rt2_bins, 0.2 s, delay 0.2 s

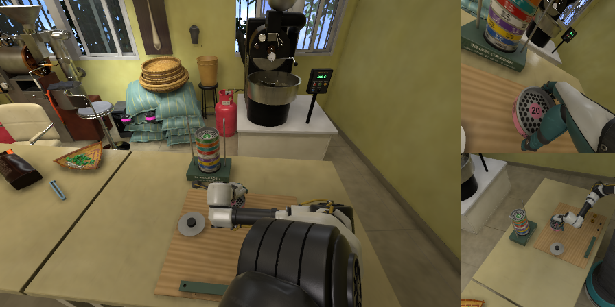R 267 -529 87, 0 -7 -100, 5 -100 7, 96, tips 15 -12 122, 21 114 119, 4 110 124, -13 105 122, -28 104 101. Base. Head -62 38. Camera 29 -82 748, 37 -69 -62, -88 -47 0

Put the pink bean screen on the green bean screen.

0 152 119 155 128 128 132 6 128 128 128 128 128 128 128 128 128 127 127 129 128 128 128 128 128 128 128 128
